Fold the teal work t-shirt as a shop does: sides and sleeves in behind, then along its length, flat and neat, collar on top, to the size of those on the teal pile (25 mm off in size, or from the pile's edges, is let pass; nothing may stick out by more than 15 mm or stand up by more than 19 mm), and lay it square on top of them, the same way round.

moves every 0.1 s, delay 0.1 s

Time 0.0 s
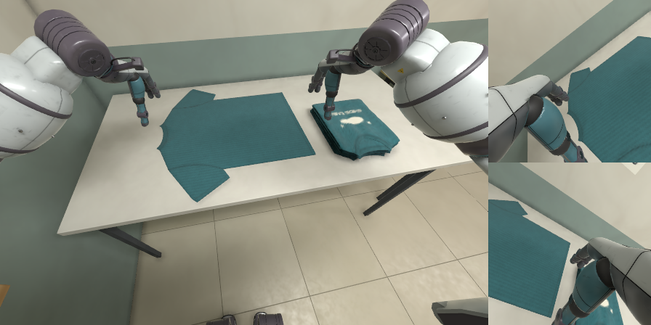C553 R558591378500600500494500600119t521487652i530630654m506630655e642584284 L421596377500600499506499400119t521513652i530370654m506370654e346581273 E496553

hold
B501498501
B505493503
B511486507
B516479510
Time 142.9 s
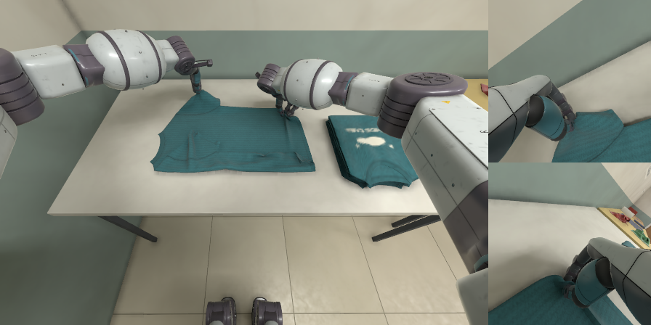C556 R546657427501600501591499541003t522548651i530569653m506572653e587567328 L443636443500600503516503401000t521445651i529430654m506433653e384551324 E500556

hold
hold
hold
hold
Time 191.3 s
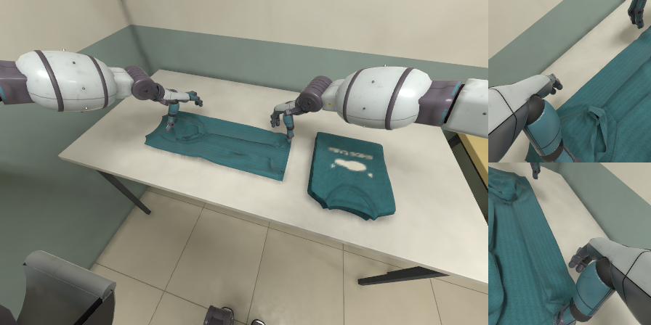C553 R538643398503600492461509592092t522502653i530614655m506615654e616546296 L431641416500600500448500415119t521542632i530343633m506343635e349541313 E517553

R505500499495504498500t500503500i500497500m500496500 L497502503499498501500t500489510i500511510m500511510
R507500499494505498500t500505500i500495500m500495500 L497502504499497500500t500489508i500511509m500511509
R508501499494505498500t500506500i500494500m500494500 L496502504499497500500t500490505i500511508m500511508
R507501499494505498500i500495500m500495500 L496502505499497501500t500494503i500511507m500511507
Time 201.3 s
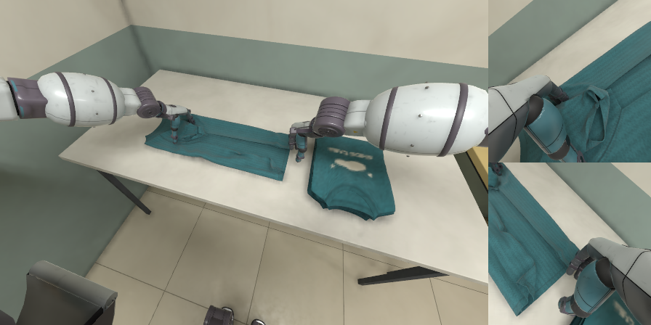C553 R547641366501599486493514599050t521523653i529593655m506593654e633539280 L424658415500600499463499407119t521517650i530366652m506364652e351547315 E517553

L500502498t500504498i501493494m500496498
Lt501502499i500502500m500498499
L500502498t500504497i500501500m500495496
L500502498t500503498m500496497
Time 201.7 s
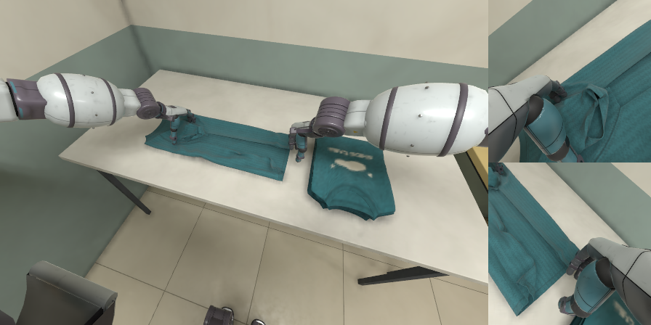C553 R547641366501599486493514599050t521523653i529593655m506593654e633539280 L424659414500600499463499407119t522521648i530361648m506361649e351547314 E517553

L499502498t500504497i500498499m500495496
hold
L500501499t500502499
Lm500499500
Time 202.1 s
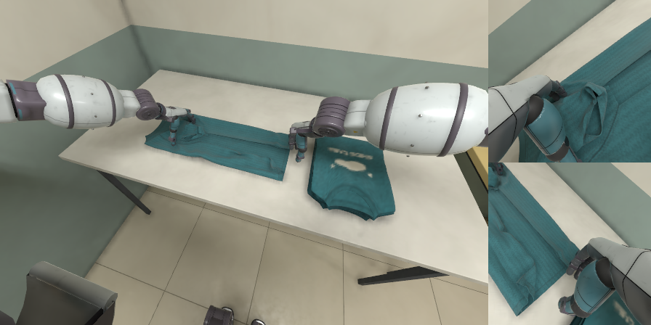C553 R547641366501599486493514599050t521523653i529593655m506593654e633539280 L424659414500600499463499407119t522524645i530359647m506356646e350547314 E517553

L500500500t500499501i499501501
Lt500494502i499504501m500502500
L500499500t500499500i500501500m500502501
R498500500501503500500 L500497500t500501499i500501500m500500501
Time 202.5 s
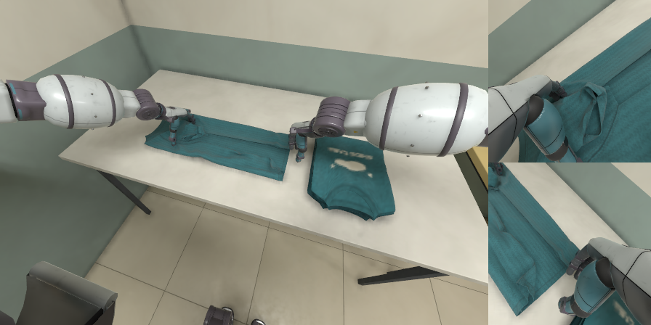C553 R547641366501599486493514599050t521523653i529593655m506593654e633539280 L424659413500600499463499407119t522521646i530362647m506357646e350547314 E517553

R495500500502506499500 L500494500t500499500i500502501m500501500
R492500499504508499500 L500491500t500493502i500505502m500502500
R491500499504510499500 L499489500t500495502i500504502e497494497
R490500499504511499500 L499488500t500504499i500497499m500499501e497493497
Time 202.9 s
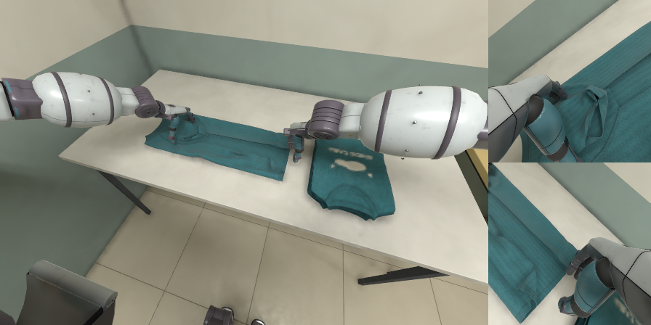C553 R544641366500600491506509599050t521523653i529593655m506593654e631542282 L424655413500600499463498407119t522518647i530365649m506359646e349546313 E517553

R489501499505512499500 L500487500t500504500i500498500m500502503e497495497
R488501500506513498500 L501487499500500500500m500503503e496496495
R488501500506513498500 L500487500501500500500t500501500i500499500m500501500e496496495
R487500500506514498500 L500487501t500495502i500503501m500501500
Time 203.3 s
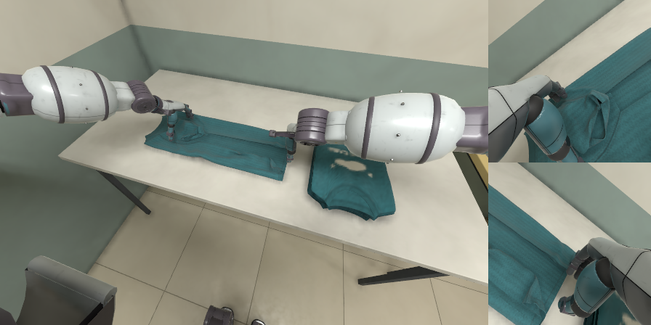C553 R540641367501600499525501597050t521523653i529593655m506593654e627546286 L424649413500600500463499407119t522522647i530362649m506361649e348544311 E517553

R487503498505514498500 L500488500t500497502i500502501m500503502
R488502499505514497500e480508518 L499488500t500497502i500503502m500504503
R489502499505515497500e477508519 L498489500501500499500t500497502i500502502m500504503
R488503499505514497500 L496491501501501499500t500498501i500501501m500501501
